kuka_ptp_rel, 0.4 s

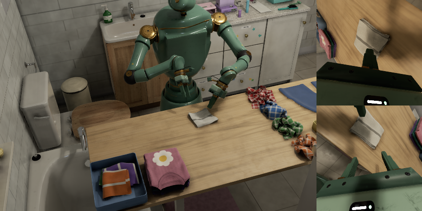R joints 67 38 -69 132 66 -120 60, 506 -126 85, 67 4 -74, 64 -54 55, 70. L joints 73 17 -60 79 91 -75 -89, 620 -22 62, 24 -60 -76, -27 71 -65, 0. Torso joints 236. Base. Camera 1988 -617 1243, -77 16 -62, 26 96 -7

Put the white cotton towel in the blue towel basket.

R: PTP_REL {A1 -1.02, A2 -2.86, A3 -8.49, A4 2.51, A5 -11.76, A6 -5.65, A7 -4.24}
L: PTP_REL {A1 0.35, A2 -1.63, A3 -0.46, A4 -2.28, A5 -1.05, A6 0.30, A7 -0.78}
L: GRIP(1.8)
